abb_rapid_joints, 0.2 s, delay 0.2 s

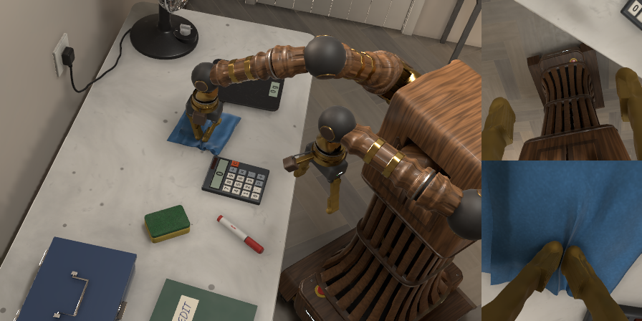R joints 128 -4 -43 89 42 -57 88, 473 -438 756, -1 0 -100, -61 79 0, 2. L joints 120 1 86 74 119 95 -106, 425 -62 920, 0 0 -100, 0 -100 0, 100. Torso joints 166. Camera 1096 444 1965, -42 -48 -77, -82 56 10
T_ROB_R: MoveAbsJ [128.3,-3.6,-42.7,89.4,42.3,-56.6,88.3], vmax, fine, tool0;
T_ROB_R: g_MoveTo 2.0;
T_ROB_L: MoveAbsJ [120.2,0.9,86.3,74.5,119.0,94.9,-106.1], vmax, fine, tool0;
T_ROB_L: g_MoveTo 100.0;
Set_torso [165.9];

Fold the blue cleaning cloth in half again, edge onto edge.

T_ROB_R: MoveAbsJ [128.6,-3.5,-42.5,89.8,42.6,-56.1,87.9], vmax, fine, tool0;
T_ROB_R: g_MoveTo 26.3;
T_ROB_L: MoveAbsJ [120.2,0.8,86.2,74.4,119.0,94.9,-106.2], vmax, fine, tool0;
